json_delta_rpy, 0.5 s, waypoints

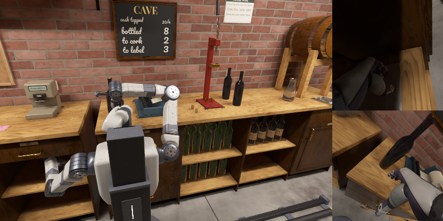R 364 43 1007, 0 0 -100, 100 0 0, 96, tips 15 -12 123, 21 106 124, 4 106 125, -13 107 122, -28 104 102. L 552 439 463, -1 1 -100, -54 84 1, 18, tips 15 -24 125, 15 -70 126, 6 -44 74, -10 -40 66, -21 -39 59. Base. Camera -723 4 1480, 89 -24 -39, -25 -97 1

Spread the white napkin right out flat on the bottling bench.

{"right": {"position": {"x": 0.1, "y": -0.1, "z": -0.1}, "thumb": {"thumb_x": 0.0, "thumb_y": 0.1, "thumb_z": 0.0}}, "left": {"position": {"x": 3.9, "y": -67.8, "z": -0.2}, "rotation": {"roll": 0.3, "pitch": 0.0, "yaw": -11.6}, "thumb": {"thumb_x": -0.1, "thumb_y": 0.3, "thumb_z": -0.4}, "index": {"index_x": -0.6, "index_y": 0.1, "index_z": 0.0}, "middle": {"middle_x": -0.1, "middle_y": -0.1, "middle_z": 0.1}, "ring": {"ring_x": -0.1, "ring_y": -0.8, "ring_z": -0.2}, "little": {"little_x": 0.2, "little_y": -0.1, "little_z": -0.1}}}
